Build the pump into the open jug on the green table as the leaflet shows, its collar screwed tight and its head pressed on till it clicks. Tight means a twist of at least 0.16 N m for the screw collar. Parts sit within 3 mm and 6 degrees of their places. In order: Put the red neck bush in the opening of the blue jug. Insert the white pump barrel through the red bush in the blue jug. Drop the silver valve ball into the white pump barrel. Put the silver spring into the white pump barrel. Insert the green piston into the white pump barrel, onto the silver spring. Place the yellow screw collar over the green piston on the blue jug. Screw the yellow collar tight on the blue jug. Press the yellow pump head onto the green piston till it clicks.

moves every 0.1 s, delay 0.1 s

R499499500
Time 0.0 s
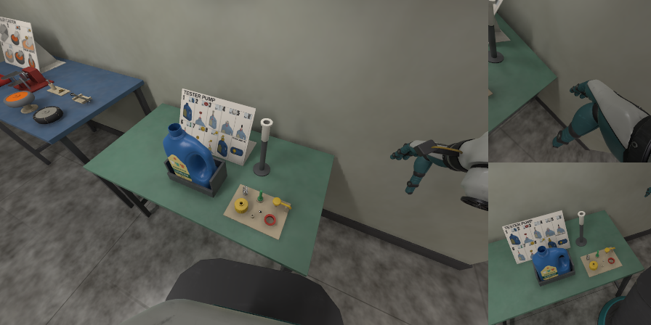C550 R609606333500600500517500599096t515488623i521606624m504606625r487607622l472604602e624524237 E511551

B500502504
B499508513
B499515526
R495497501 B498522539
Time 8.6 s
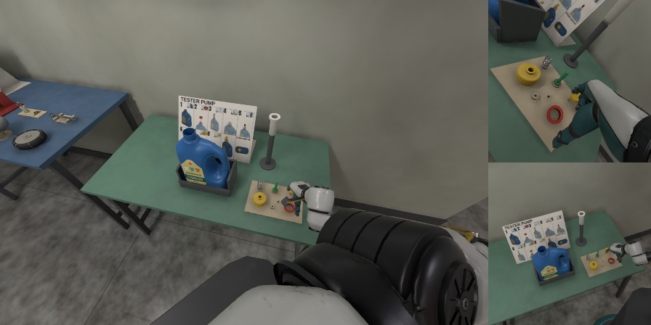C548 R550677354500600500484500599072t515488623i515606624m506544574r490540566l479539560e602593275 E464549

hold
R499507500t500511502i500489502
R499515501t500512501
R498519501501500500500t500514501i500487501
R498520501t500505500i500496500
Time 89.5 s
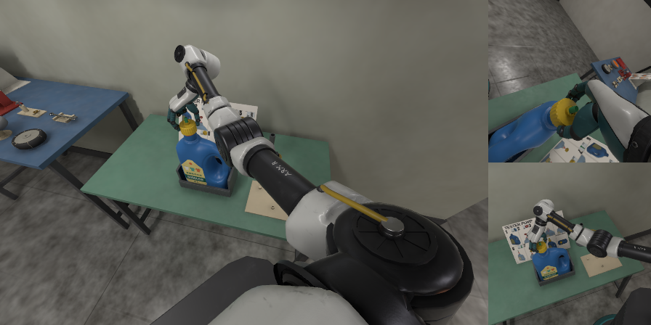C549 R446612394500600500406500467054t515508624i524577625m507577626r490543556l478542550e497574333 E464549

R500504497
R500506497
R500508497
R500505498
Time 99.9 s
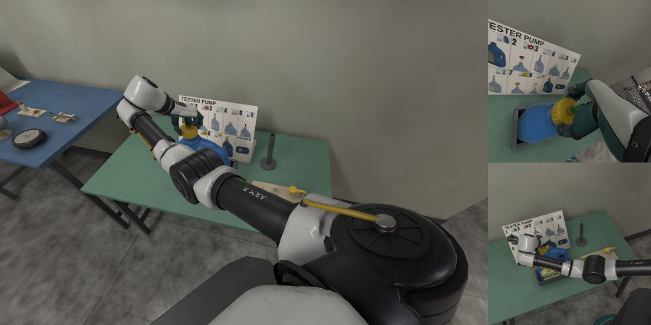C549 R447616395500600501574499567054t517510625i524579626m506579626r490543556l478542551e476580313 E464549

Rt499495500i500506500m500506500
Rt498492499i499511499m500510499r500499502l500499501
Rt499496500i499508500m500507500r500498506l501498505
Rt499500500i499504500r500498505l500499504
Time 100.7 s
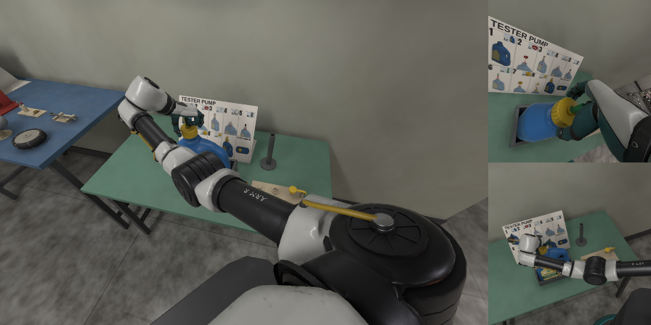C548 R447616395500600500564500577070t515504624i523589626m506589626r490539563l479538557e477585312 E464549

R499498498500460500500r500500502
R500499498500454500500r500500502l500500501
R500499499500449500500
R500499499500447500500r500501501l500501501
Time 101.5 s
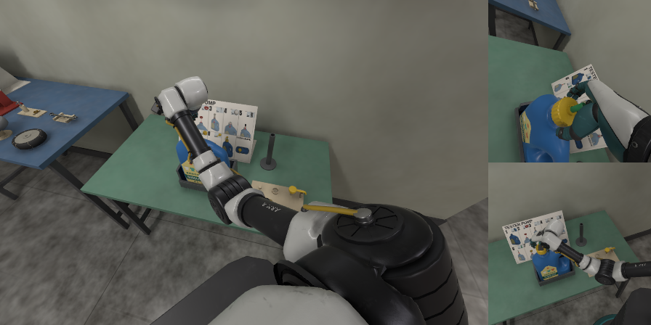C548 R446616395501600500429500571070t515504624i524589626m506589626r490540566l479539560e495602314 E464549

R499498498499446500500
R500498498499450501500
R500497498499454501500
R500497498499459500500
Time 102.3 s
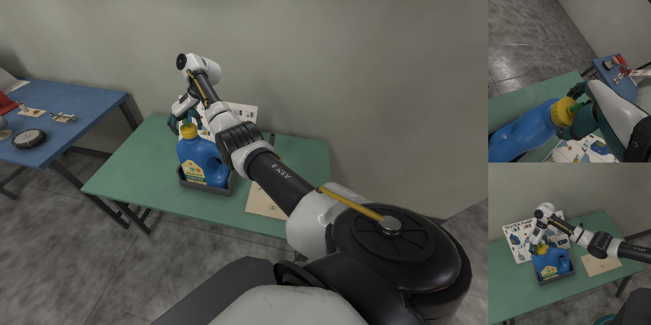C549 R446616394500600500406500467070t515504624i524589626m506589626r490540566l479539560e497575332 E464549

hold
hold
Rt500505500i500496500m500495500
hold
Ri500496500m500495500
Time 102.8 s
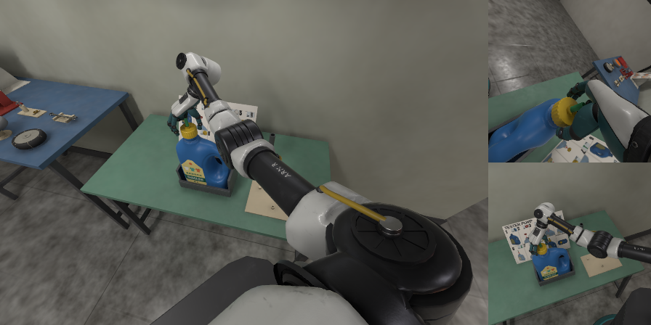C549 R446616394500600500406500467065t515507624i523587626m506587626r490540566l479539560e497575332 E464549

Rt500504500i500496500m500495500
Rt500504500i500496500m500494500
Rt500499500i500496500m500494500
Ri500495500m500494500
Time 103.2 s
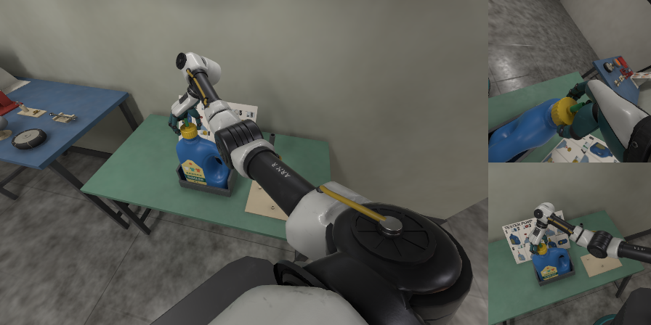C549 R446616394500600500406501467057t515510624i523582626m506580626r490540566l479539560e497575332 E464549

Ri500495500m500499499
R501498498500502500500i500495500
R501498498500510500500t500506500i500499500m500496499
R501498499500519500500t500513499i500496499m500492498r500500498l500500498
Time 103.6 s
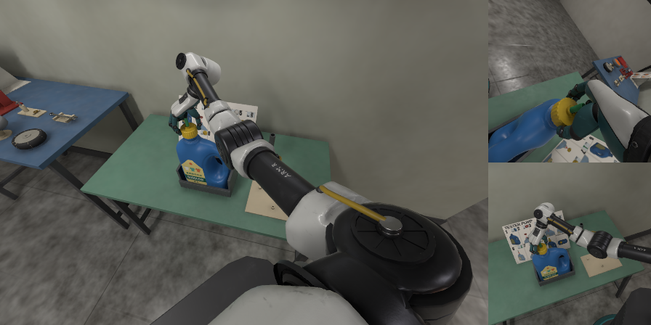C549 R446616394500600500405500470056t515507624i524578626m506579625r490540566l479539560e498579331 E464549

R501499499500529500500t501519499i499493499m500490498r500500497l501500497
R500498499501537500500i499491499m500490498r500500497
R500498498501543500500m500489498r500500497l501501497
R500499498500548500500r500500497
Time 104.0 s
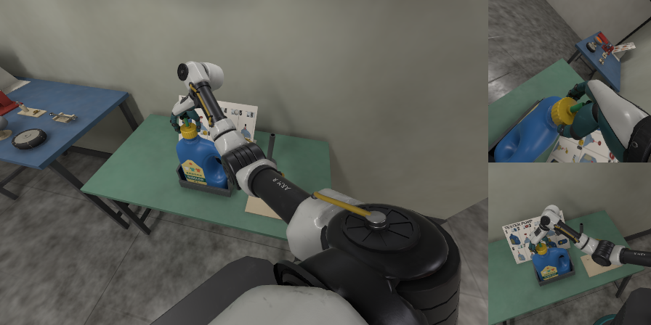C549 R446616394500600500401500517053t515511625i524579626m506579625r490540563l479539557e500595323 E464549

R500499499500552500500t502516498r500500497l500500498
R500499499500554500500r500500497l500500498
R500498499500554500500
R500498498500554499500r500501497l500501498
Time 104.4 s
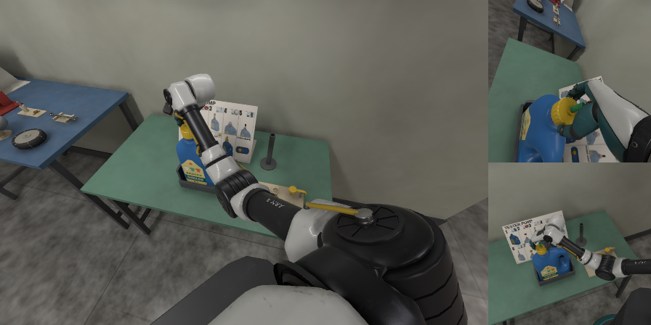C548 R446616395499600500442500581053t515511624i524579626m507578626r490540559l479540554e492602311 E464549

R500498498500553499500
R500498498500553499500
R500498498500551498500r500501499l500501499
R500498497500549498500
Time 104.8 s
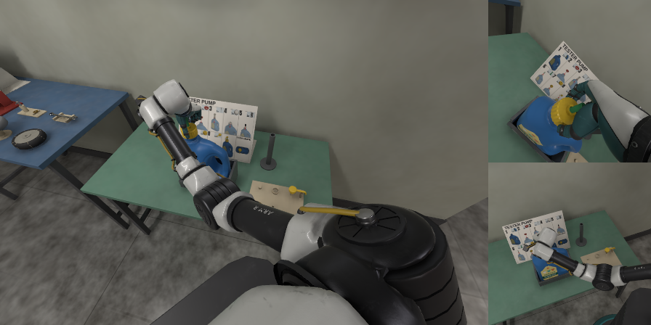C548 R447616395499600500518500598053t515510624i524578626m507578626r490541557l478541552e482596308 E464549

R499498497500545499500
R499497497500535499500m499490498r499501499l500500499
R499497497500524500500
R500497497500512500500
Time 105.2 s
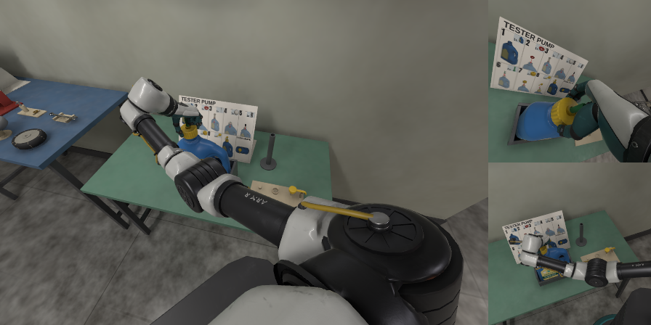C549 R447616395501600500570499572053t515510624i524578626m506578626r490542556l478542551e476582313 E464549

hold
R499497498
hold
hold
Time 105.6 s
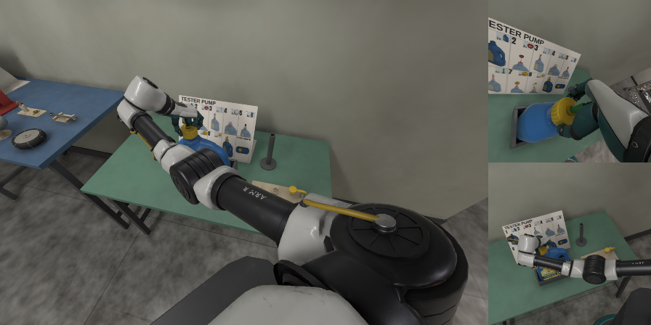C549 R447616394501600500574499567053t515510624i524578626m506578626r489542556l478542551e476580313 E464549

Rt501511499i499494499m500494498
Rt500503500i500499500m500498500
Rt500498500i500502500m500501500
Rt500496500i500503500m500503500
Rt500494500i500508500m500508500r500500501l500500501
Rt500494500i500509500m500511499r500500503l501498504
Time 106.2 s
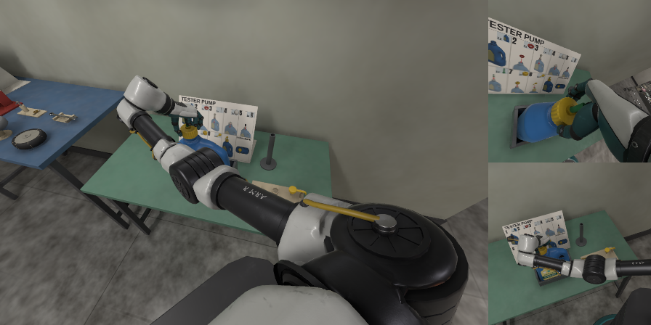C548 R447616395500600500574500567059t515507624i524582626m506581626r489542556l478542551e476580313 E464549

Rt500498500i500506500m501507500r500499504l500499503
Rr500498507l500499504
R501499498500498500500m500499500
R501499498500490500500t500501500r500501503
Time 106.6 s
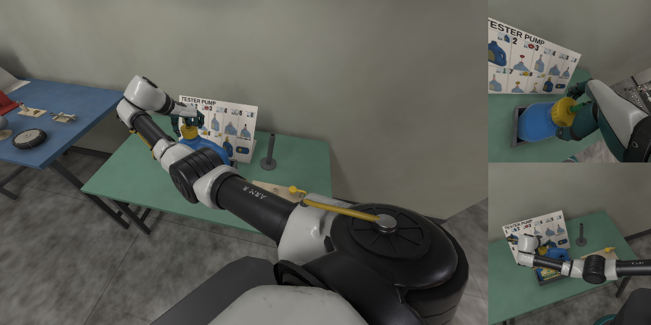C548 R447616395500600500574500568070t515504624i524589626m506590626r490540562l478540555e476581313 E464549

R500499499500480500500i500499500r500500502l501500502
R500499499500468500500r500500502
R500499499500459500500
R500499499500453500500l500500501
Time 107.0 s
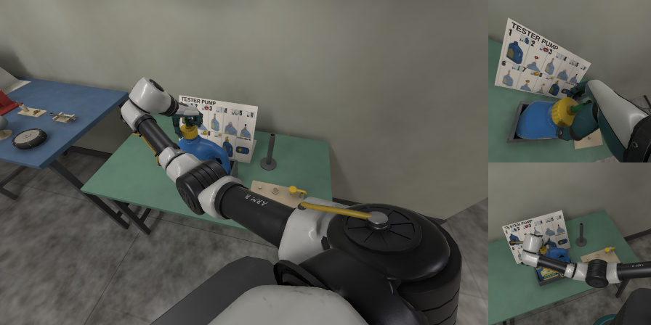C548 R447616395500600500544500590069t515505624i524588626m506589626r490540565l478540557e481593308 E464549

R499498499500450500500l500500501
R499498498500447500500
R499499498500446500500
R500499498500446500500l501499501
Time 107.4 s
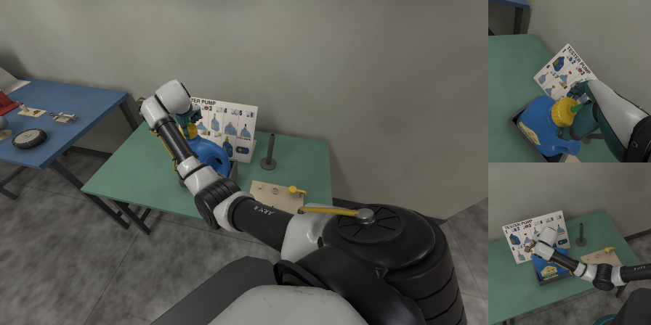C548 R446617395501600500470501595069t515505624i524588626m506589626r490541566l478540558e490602310 E464549

R500498499500446501500
R500497498500446501500
R500497498499447500500
R499498498499450500500
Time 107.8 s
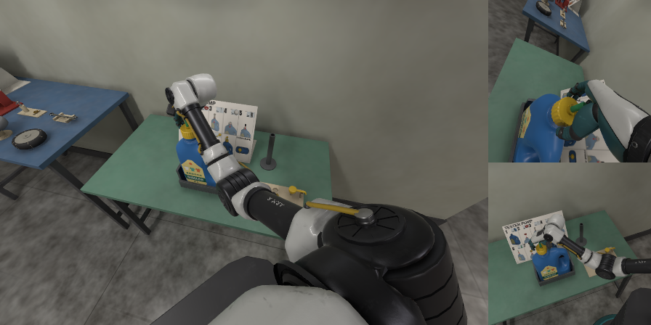C548 R446617394501600501410500545069t515505624i524588626m506589626r490540566l479539559e499597321 E464549

R499498498499454501500
R500497498499460501500
R500497498499468500500
R500497498500477500500
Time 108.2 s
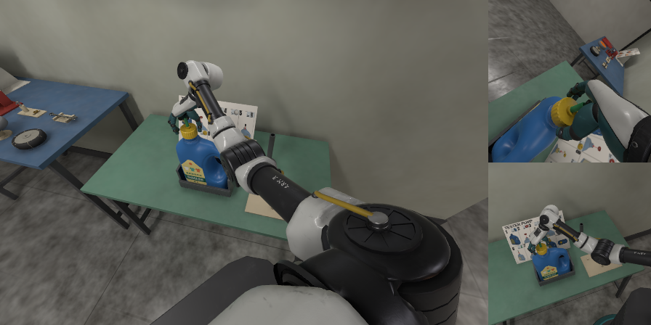C549 R446617394500600500402500481069t515505624i524588626m506589626r490540566l479539559e498580331 E464549

R500497497500489500500
hold
R501499497500500500500
hold
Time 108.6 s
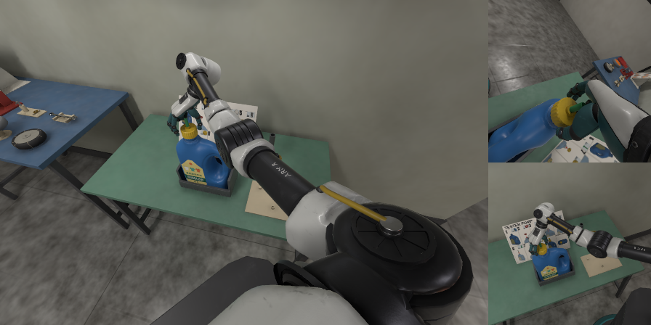C549 R446616394500600500406500467069t515505624i524588626m506589626r490540566l479539559e497575332 E464549

hold
Rt500505500i500497500m501495500
hold
Rt500505500i500497500m500495500
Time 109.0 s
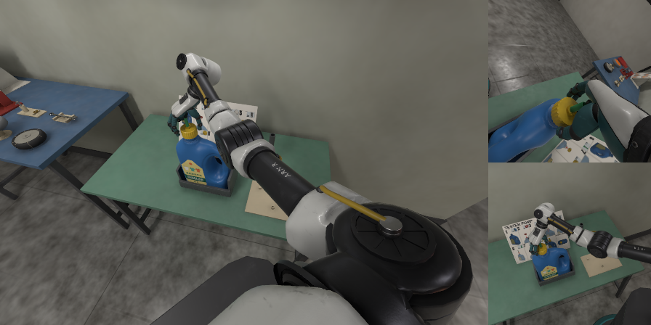C549 R446617394500600500406500467063t515508624i524586626m507585626r490540566l479539559e497575332 E464549

Rt500504500i500497500m500495500
R500498498t499500500i500497500m500495500
Ri500496500m500495500
Rt500499500i500496500m500499500
Ri500496500
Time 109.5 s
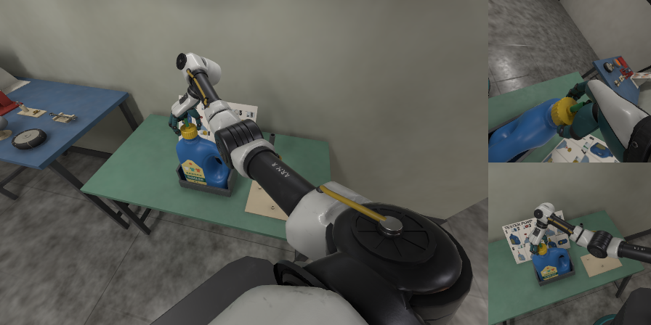C549 R446617394500600500406500467057t515508624i524581626m506580626r490540566l479539559e497575332 E464549

R500498498500503500500i500495500
R501498498500511500500i500499500
R501498498500520500500t500507500i500497499m500496499
R501499499501530500500t501514499i499494499m500493498r500500497l500500498
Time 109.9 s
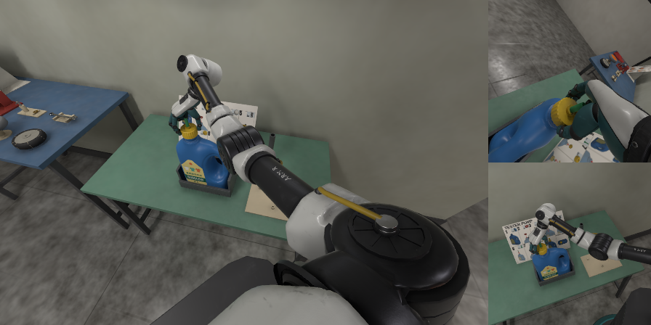C549 R446616394500600500402500478057t515508624i524580626m506580626r490540566l479539559e498579331 E464549

R500499499501537500500t501519499i499491499m500491498
R500498499500543500500t501517498r500500497l501500497
R500498499500549500500t501518498i499489499m499489498r500500497
R500498499500553500500l501501498
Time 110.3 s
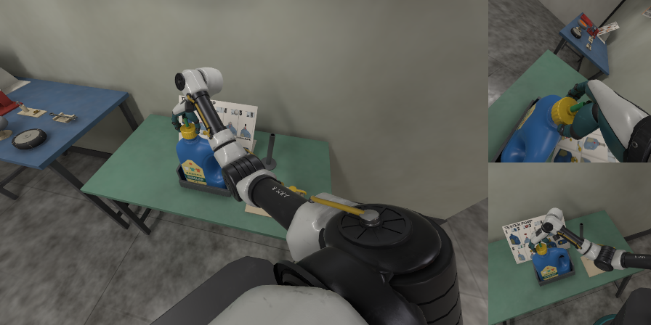C549 R446617394500600500411500545053t515511624i524579626m506579625r490540562l479539556e499599320 E464549

R500498499500553500500r500500497l500500498
R500498499501553499500m500490498l500500498
R500498499501553499500r500501497l500500498
R500498499500554499500
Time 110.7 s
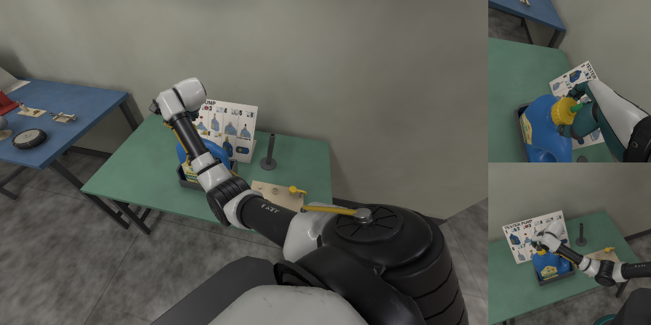C548 R446617395500600500470500595053t515511624i524579626m506579625r490540559l479540554e489602309 E464549

R500498499500554499500t502518498r500501498l500501498
R501498498500552499500
R501498498500549499500r500501498
R500497498500544499500
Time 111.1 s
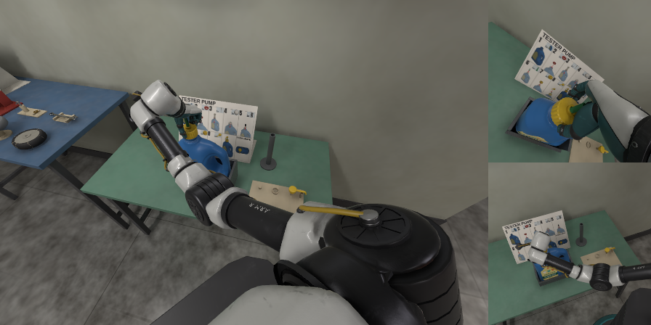C548 R447617395500600500545500589053t515510625i525578626m506578625r490541557l478541552e480592309 E464549

R500497498501535499500r500501499l500501499
R500497498501523500500
R501497498500511500500
hold
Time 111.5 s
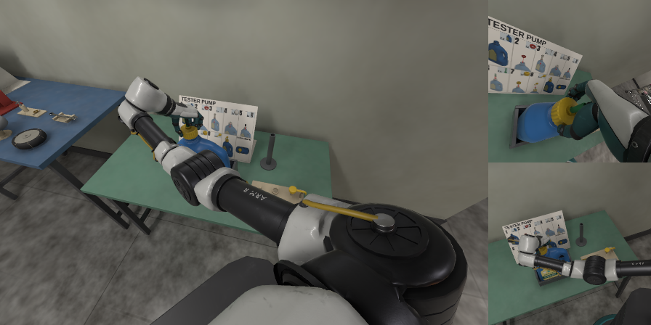C548 R447617395501600500574499567053t515510624i524578626m506578625r490542556l478542551e476581313 E464549

R500497498
hold
Rt501511499i499494499m500495499
Rt500502500i500499500m500499500
Rt500498500i500502500m500502500
Rt500496500i500504500m500504500
Rt500493500i500510500m500510500r500499501l500499501
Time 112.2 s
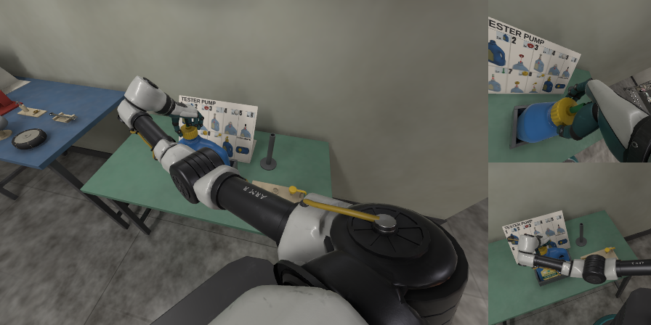C548 R447617395501600500574500567057t515508624i525580626m506580626r490542556l478542551e476580313 E464549

Rr500497503
Rt500499500i499505500r500499506l501498505
Rm500501500r500499505l501499504
R500499499500497500500l501498504
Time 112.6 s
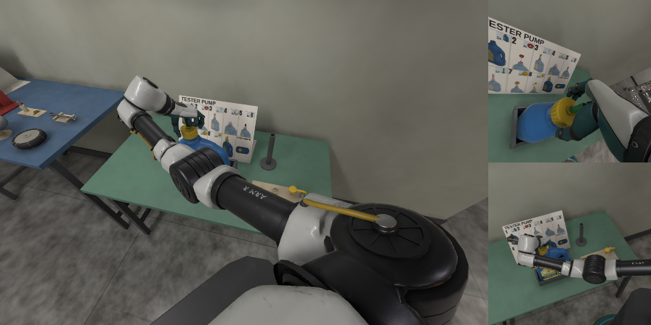C548 R447616395501600500574500567070t515504625i524589626m506589626r490540561l478539555e476580313 E464549

R500499499500489500500r500500502l500500504
R500499498500479500500r500500502
R500499498500467500500r500500502l500500502
R499499498500458500500r500500502l501500501
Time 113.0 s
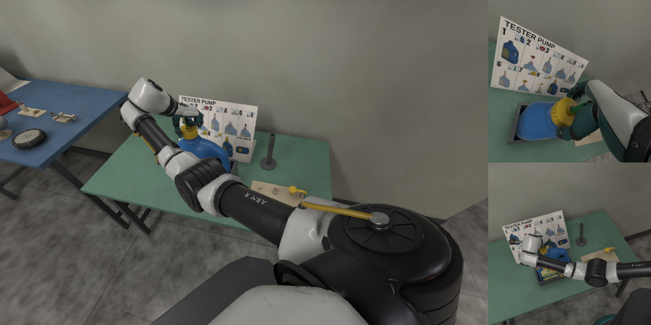C548 R447617395500600500550500586069t515505625i524589626m506589626r490540564l478539559e479590310 E464549

R500499498500453500500r500500502
R500499499500449500500
R500499499500447500500
R499498498500446500500
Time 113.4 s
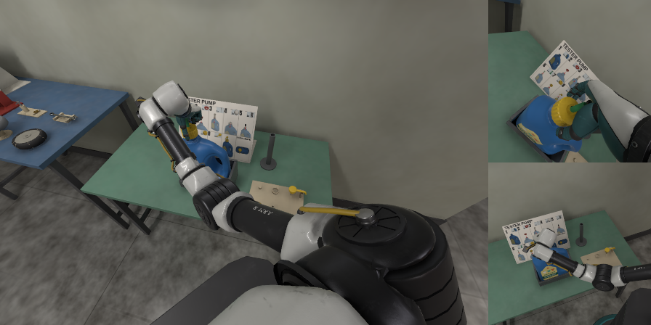C548 R447617395501600500478500597069t515505625i524589626m506589626r490540566l479539559e488601308 E464549

R499498498500447500500
R499498498500447501500
R500498498499446501500
R500497499499446500500
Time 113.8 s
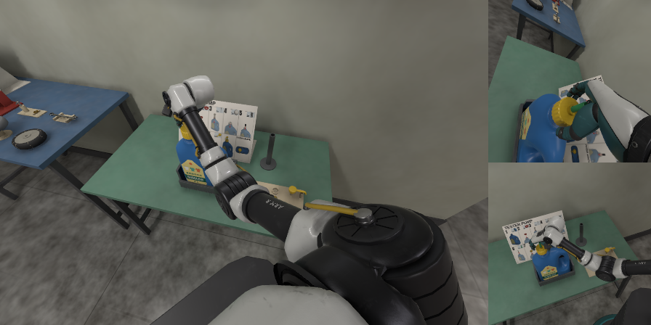C548 R446617394501600501420500560069t515505625i524589626m506589626r490540566l479539559e496602315 E464549

R500497499499450500500
R500497498499455501500
R500497497499461501500
R500497498499469500500
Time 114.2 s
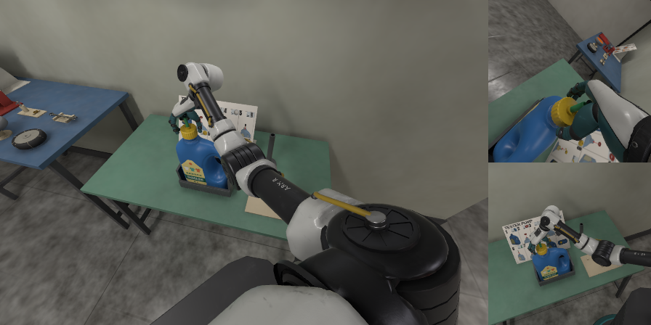C549 R446617394500600500401500486069t515505625i524589626m506589626r490540566l479539559e499585329 E464549

R501498498500479500500
R501498497500490500500
hold
R500497498
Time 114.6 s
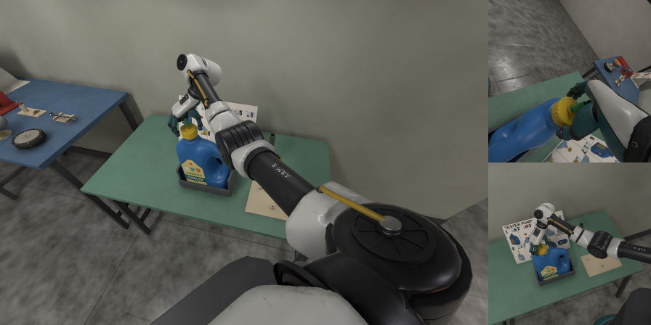C549 R446617394500600500406500467069t515505625i524589626m506589626r490540566l479539559e497576332 E464549

hold
hold
Rt500505500i500497500m500495500
hold
Ri500497500m500495500
